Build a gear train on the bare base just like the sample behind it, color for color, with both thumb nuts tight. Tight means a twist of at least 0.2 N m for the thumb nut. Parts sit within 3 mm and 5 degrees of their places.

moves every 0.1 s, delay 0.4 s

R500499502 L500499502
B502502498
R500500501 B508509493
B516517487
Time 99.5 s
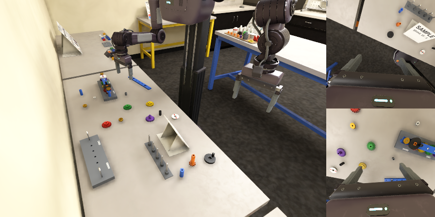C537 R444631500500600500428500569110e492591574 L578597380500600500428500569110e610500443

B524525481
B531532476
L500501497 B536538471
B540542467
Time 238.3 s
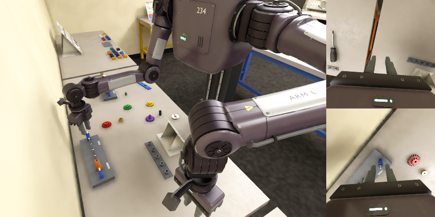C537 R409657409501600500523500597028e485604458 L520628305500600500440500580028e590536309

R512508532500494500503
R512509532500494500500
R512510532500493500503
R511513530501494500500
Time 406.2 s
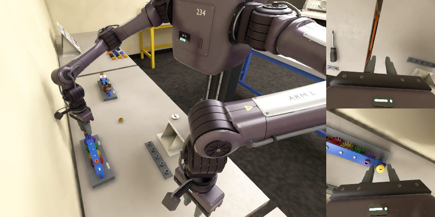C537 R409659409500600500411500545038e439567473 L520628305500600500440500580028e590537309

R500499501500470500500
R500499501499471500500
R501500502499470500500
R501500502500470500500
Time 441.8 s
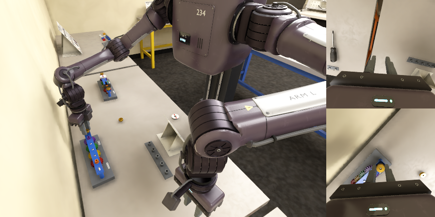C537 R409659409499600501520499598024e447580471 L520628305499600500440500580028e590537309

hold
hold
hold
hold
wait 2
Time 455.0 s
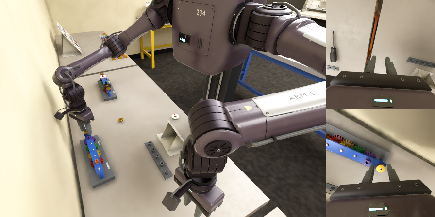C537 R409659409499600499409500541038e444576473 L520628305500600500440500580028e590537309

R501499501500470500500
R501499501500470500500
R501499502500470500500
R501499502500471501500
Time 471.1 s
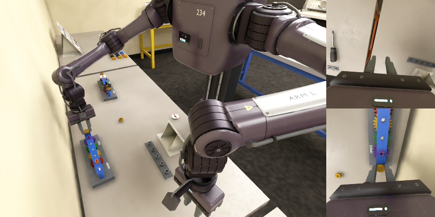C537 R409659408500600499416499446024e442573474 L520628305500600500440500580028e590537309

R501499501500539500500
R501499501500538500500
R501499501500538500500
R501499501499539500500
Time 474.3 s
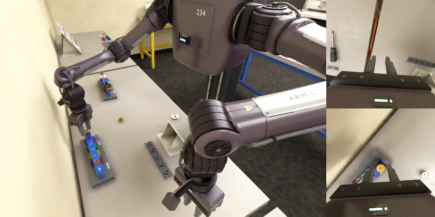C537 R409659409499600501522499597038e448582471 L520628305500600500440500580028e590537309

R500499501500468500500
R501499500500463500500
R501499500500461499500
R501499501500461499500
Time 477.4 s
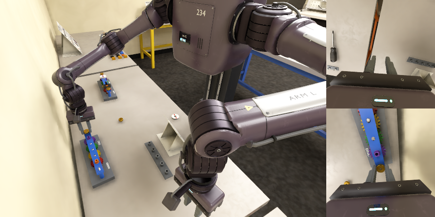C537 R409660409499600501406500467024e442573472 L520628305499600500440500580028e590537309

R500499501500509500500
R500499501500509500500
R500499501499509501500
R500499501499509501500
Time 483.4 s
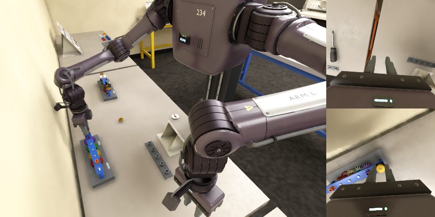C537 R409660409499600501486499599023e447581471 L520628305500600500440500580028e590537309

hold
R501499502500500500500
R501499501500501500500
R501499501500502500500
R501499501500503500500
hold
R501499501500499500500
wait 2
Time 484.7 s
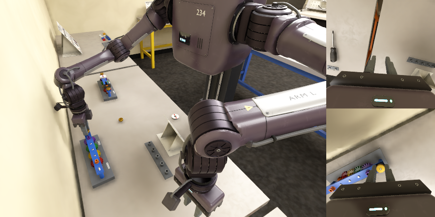C537 R409660409499600501487499599023e447581471 L520628305500600500440500580028e590537309

R501499501500502500500
R501499501500503500500
hold
R501499501500502500500
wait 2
R501499501500502500500
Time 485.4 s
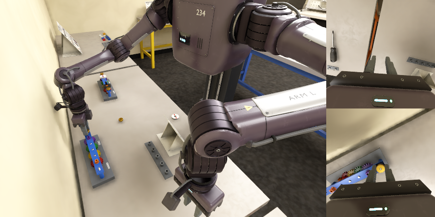C537 R409660409499600501489499599023e448581471 L520628305500600500440500580028e590537309

hold
hold
R501499501500501500500
hold
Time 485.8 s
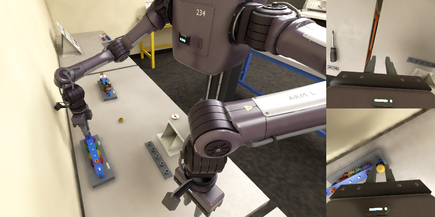C537 R409660409499600501490499599023e448581471 L520628305500600500440500580028e590537309

R501499501500502500500
hold
hold
hold
R501499501500502500500
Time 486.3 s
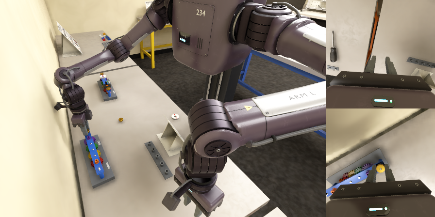C537 R409660409499600501492499600023e448581471 L520628305500600500440500580028e590537309

hold
hold
hold
R501499501500502500500
hold
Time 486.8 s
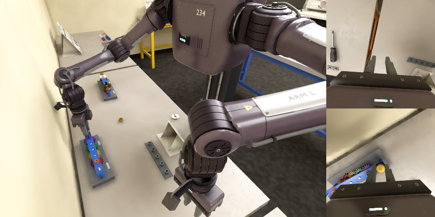C537 R409660409499600501493499600023e448581471 L520628305500600500440500580028e590537309

R501499501500503500500
hold
R501499501500503500500
hold
R501499501500502500500
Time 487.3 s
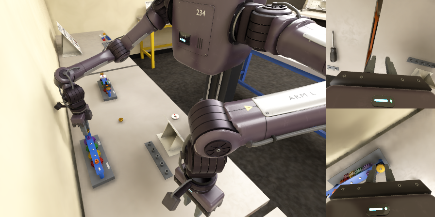C537 R409660409499600501495499600023e448581471 L520628305500600500440500580028e590537309

hold
hold
R501499501500502500500
hold
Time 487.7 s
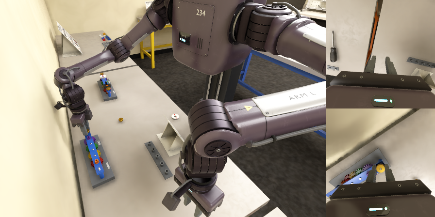C537 R409660409500600501498499600023e448582471 L520628305500600500440500580028e590537309

R501499501500502501500
R501499501500503501500
hold
R501499501500502500500
hold
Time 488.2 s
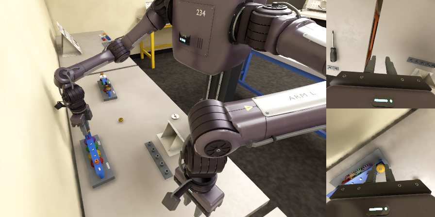C537 R409660409499600501499499600023e448582471 L520628305500600500440500580028e590537309

hold
R501499501500502500500
hold
R501499501500502500500
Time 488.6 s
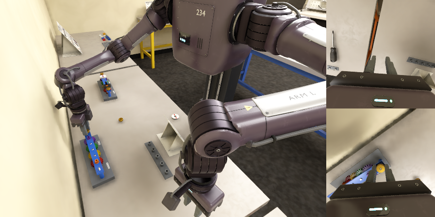C537 R409660409499600501502499600023e448582471 L520628305500600500440500580028e590537309

R501499501500503500500
hold
R501499501500502500500
hold
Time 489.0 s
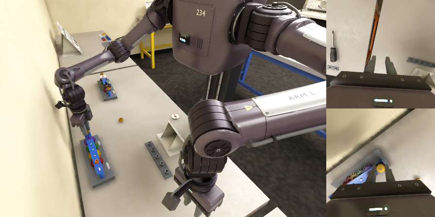C537 R409660409499600501503499600023e448582471 L520628305500600500440500580028e590537309

R501499501500502500500
hold
hold
R501499501500502500500
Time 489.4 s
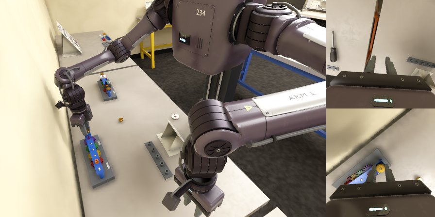C537 R409660409499600501505499600023e448582471 L520628305500600500440500580028e590537309

hold
R501499501500502500500
R501499501500500500500
hold
hold
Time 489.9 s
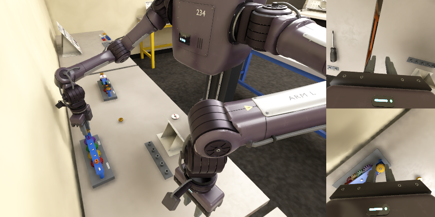C537 R409660409499600501506499600023e448582471 L520628305500600500440500580028e590537309

hold
hold
R501499501500500500515
hold
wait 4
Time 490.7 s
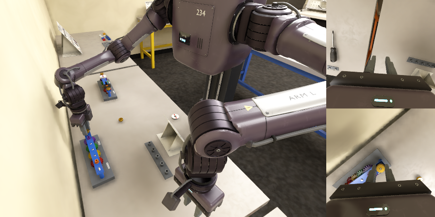C537 R409660409499600501507499600023e448582471 L520628305500600500440500580028e590537309

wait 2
R500494500e492490500
R500488501e486481503
R501484504500498500500e485478505
R503484505500495500500e487479506
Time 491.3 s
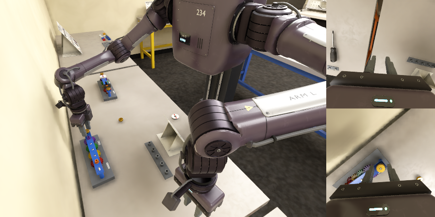C537 R409660409499600501507499600038e448582471 L520628305500600500440500580028e590537309

R505488507500491500500e491485508
R507494510500488499500e495492509
R508497511500485499500e496493510
R508498512500483500500e496490511
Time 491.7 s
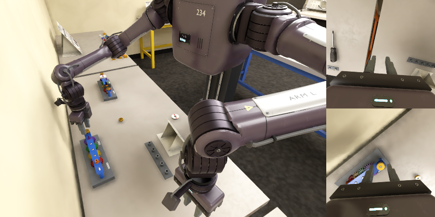C537 R409656409499600501505499600038e444576473 L520628305500600500440500580028e590537309

R508500512500483500500e496489512
R508500512499483500500e496489511
R509500512500483500500e496489511
R509500512500483500500e496489509
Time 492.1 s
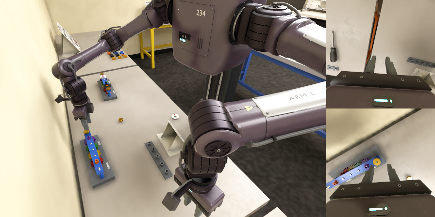C537 R412652412499600501487499599038e441571478 L520628305500600500440500580028e590537309

R509501512500483499500e497489509
R508501512500483499500e497489508
R508501512500483500500e499492508
R508501512500483500500e501495509
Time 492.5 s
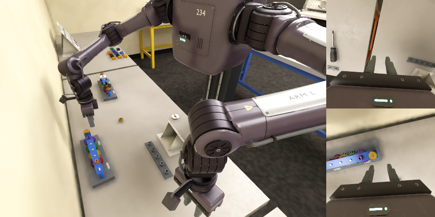C537 R416653418498600500458499591038e439564486 L520629305500600500440500580028e590537309

R509501512500483500500
R509501512500484500500
R509500512500484500500
R509500513500483500500
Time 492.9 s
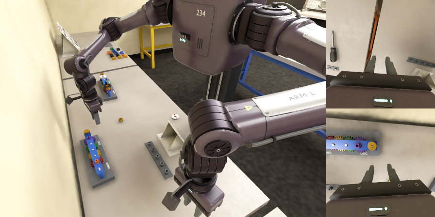C537 R419653423499600500436499577038e438560491 L520628305500600500440500580028e590537309

R509501512500483500500
R509501512500483500500
R509500512500483500500
R509500512500483499500
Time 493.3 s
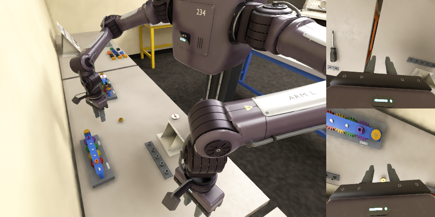C537 R423654428499600500418499557038e439559496 L520628305500600500440500580028e590537309

R509501513500483499500
R509501512500483500504
R509501512500483500500
R509501513500483500500
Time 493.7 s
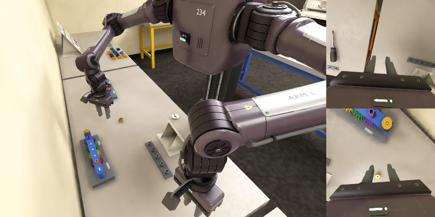C537 R427654433499600500406499533038e441557501 L520628305500600500440500580028e590537309

R509503514500483500500
R510504514500483500504
R510505515500483500497
R511507517500484500500
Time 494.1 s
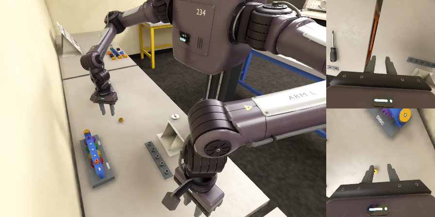C537 R430655437500600500401500511038e442556505 L520628305500600500440500580028e590537309

R513514518500489500500
R513520518500494500500
R510521514500497500500
R506520508
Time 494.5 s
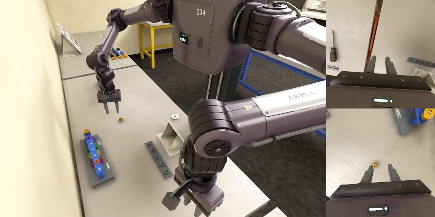C537 R435657444500600500402500481042e445554511 L520628305500600500440500580028e590537309

R503517503
R501512501
R501506501
Re497499497
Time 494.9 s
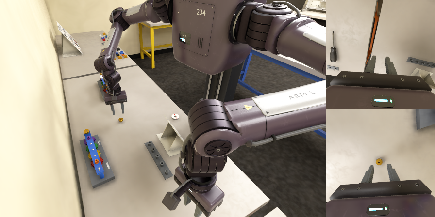C537 R440666451500600500404500472039e447555513 L520628305500600500440500580028e590537309

hold
hold
hold
hold
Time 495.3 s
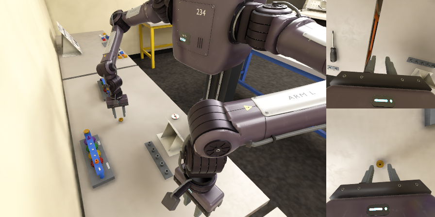C537 R440670451500600500404500472039e447557512 L520628305500600500440500580028e590537309

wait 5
R501503500
R502507500
R502510500
R501511500500500500497
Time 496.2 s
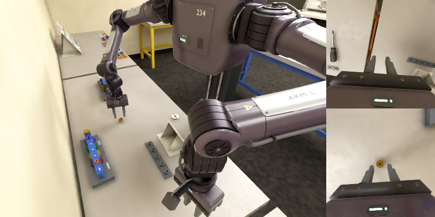C537 R440670451500600500404500472039e446556512 L520628305500600500440500580028e590537309

R501509500
R501506500499500500505
R501504500
R501503501
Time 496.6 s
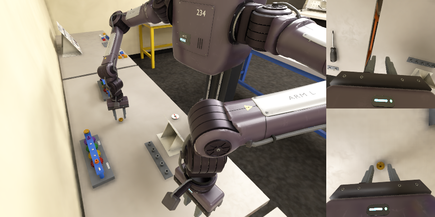C537 R440674451500600500404500472039e446558511 L520628305500600500440500580028e590537309

hold
hold
R500499500500500501466
hold
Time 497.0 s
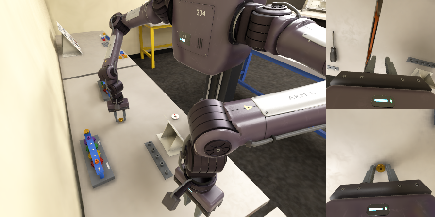C537 R441677451500600499404500472034e446560510 L520628305500600500440500580028e590537309

R501499501500500500500
hold
hold
hold
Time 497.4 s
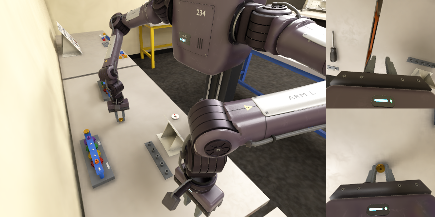C537 R440677451500600499404499472024e446560509 L520628305500600500440500580028e590537309

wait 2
R500495500
R500489500
R501482501
R502477501
R501472501
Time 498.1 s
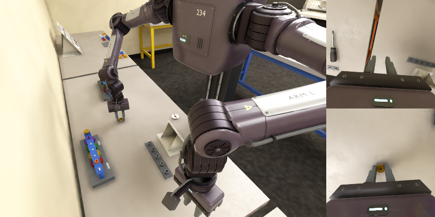C537 R440676451500600499404500472023e446559510 L520628305500600500440500580028e590537309

R500468499
R500468489
R500472475
R500481464
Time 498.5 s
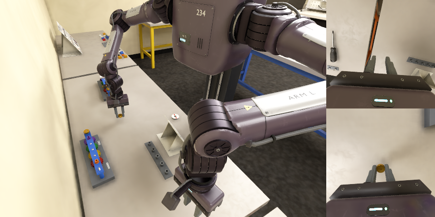C537 R440666451500600499404499472023e446555513 L520628305500600500440500580028e590537309

R500491456e484513462
R500495454e484513457
R500495455
R501495456
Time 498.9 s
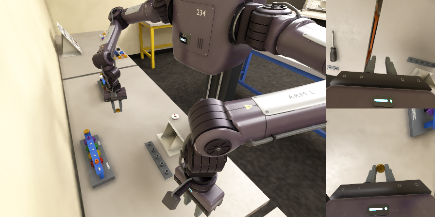C537 R440655443500600499404499472023e445553512 L520628305500600500440500580028e590537309

R501494455e491504454
R501494455e492497451
R500494455e493492450
R501495455e496488450
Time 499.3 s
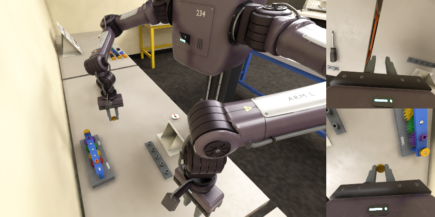C537 R440653420500600500404500472023e438560490 L520628305500600500440500580028e590537309

R500494455e500489451
R499494456e505494453
R499494457
R500495457
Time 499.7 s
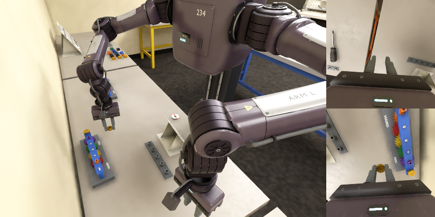C537 R440651400500600500404500472023e435557469 L520628305500600500440500580028e590537309

R500496457
R499498461
R500499466
R500500473
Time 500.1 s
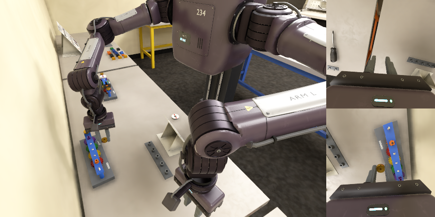C537 R439649382500600500404500472023e436555454 L520628305499600500440500580028e590537309

R499499478
R499499484
R500499489
R500499495
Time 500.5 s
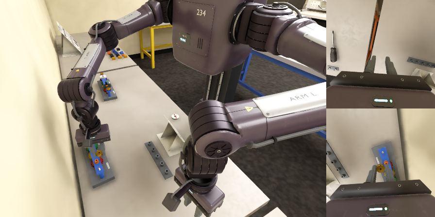C537 R439648364500600500404500472023e444555436 L520629305500600500440500580028e590537309

hold
hold
hold
hold
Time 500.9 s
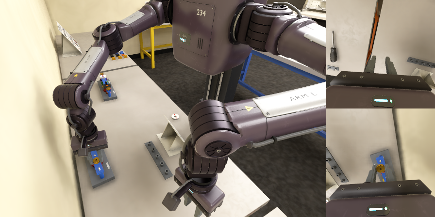C537 R438649357500600500404500472023e451554426 L520628305499600500440500580028e590537309

hold
hold
hold
hold
hold
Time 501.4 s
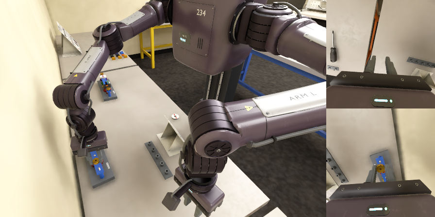C537 R438649357500600500404500472023e451554426 L520628305499600500440500580028e590537309

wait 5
R501499503
hold
hold
hold
R501500502
R501502502
R501504502
R501504503
R502504503
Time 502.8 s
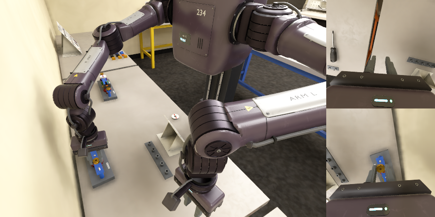C537 R438649357500600500404500472023e451554426 L520628305499600500440500580028e590537309

R502504503
R502504502
R501504502
R501504502
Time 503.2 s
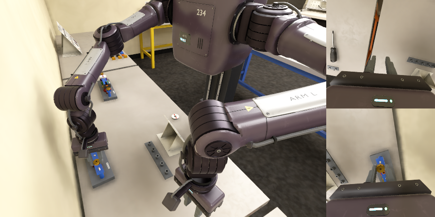C537 R438651357500600500404500472023e451555426 L520628305499600500440500580028e590537309

R501504502
R501503502
R501503502
R501503502
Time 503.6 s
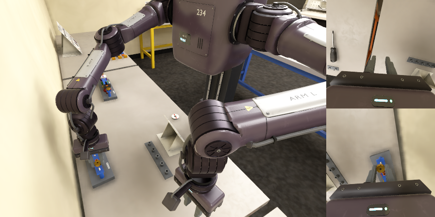C537 R438653357500600500404500472023e452556425 L520628305499600500440500580028e590537309

R501502503
R501501503
R501501502
R501501502
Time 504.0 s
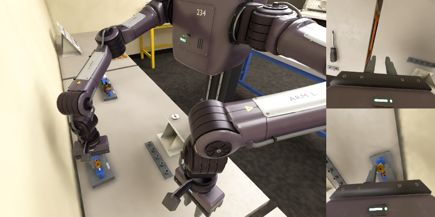C537 R439655357500600500404500472023e453558424 L520628305499600500440500580028e590537309

R501501502
R500501502
R501499502
hold
